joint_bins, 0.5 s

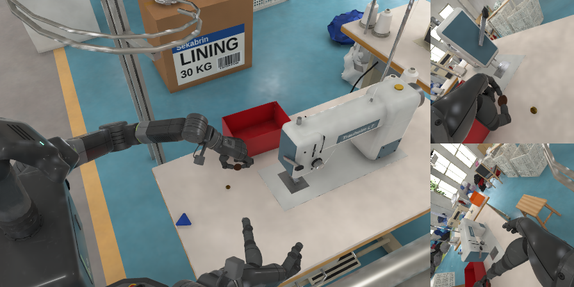R joints 51 50 -12 141 -132 90 -41, 474 -195 1080, 61 76 -24, 66 -65 -39, 96, tips 15 -12 123, 21 106 124, 4 106 125, -13 107 122, -28 104 102. L joints 52 39 -41 101 47 -67 11, 581 176 812, 13 -1 -99, -86 49 -12, 13, tips 18 -27 107, 18 -65 108, 6 -45 64, -10 -42 58, -22 -41 52. Torso joints 204. Camera 276 -457 1726, 23 63 -75, 91 -41 -6

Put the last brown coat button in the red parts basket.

128 128 128 128 128 128 128 255 128 128 128 128 128 128 128 128 128 128 128 128 128 128 128 102 143 157 160 95 179 148 0 128 128 128 128 128 128 128 128 128 128 128 128 128 128 128 128
